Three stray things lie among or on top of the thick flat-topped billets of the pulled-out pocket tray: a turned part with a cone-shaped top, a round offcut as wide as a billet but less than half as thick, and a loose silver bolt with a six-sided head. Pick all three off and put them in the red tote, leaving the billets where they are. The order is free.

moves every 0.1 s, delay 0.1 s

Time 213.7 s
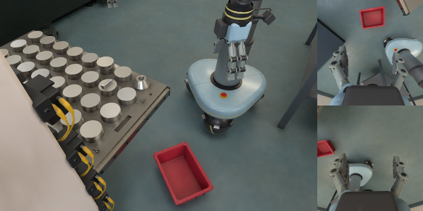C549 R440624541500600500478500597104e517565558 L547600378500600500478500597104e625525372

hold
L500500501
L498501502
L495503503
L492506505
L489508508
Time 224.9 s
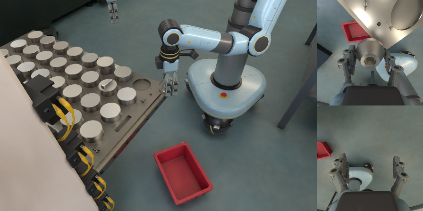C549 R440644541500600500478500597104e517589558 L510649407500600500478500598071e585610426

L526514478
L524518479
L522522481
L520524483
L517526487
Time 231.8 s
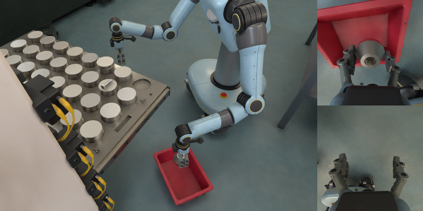C549 R440712541500600500478500597104e515674558 L527761391501600500477500597071e599678414

L492516501
L493518502500499500500
L494519501
L496520501
L496520501
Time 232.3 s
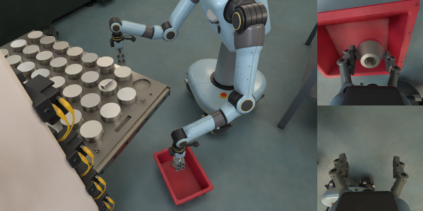C549 R440712541500600500478500597104e515674558 L523771392500600500475500597071e590681419

L497520501500499500500
L499519500
L499518501499499501500
L499517500499499501500
L500516500
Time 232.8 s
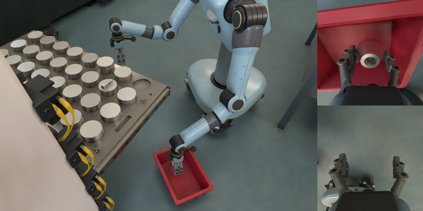C549 R440712541500600500478500597104e515674558 L522783392500600500474500597071e582682421

L500514500
L500513500
L500511500
L500508500500499500500
L500506500
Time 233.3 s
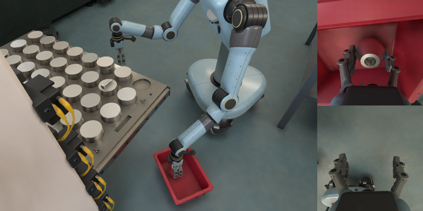C549 R440712541500600500478500597104e515674558 L522792392500600500474500596071e574682422

L500504499
L500502499
hold
L500499500
hold
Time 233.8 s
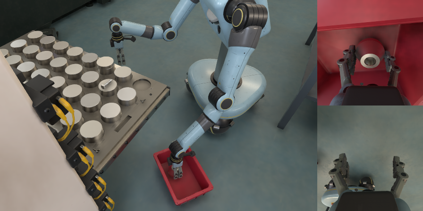C549 R440712541500600500478500597104e515674558 L522794392500600500473500596071e570681422

hold
L500499500500500500516
hold
hold
hold
hold
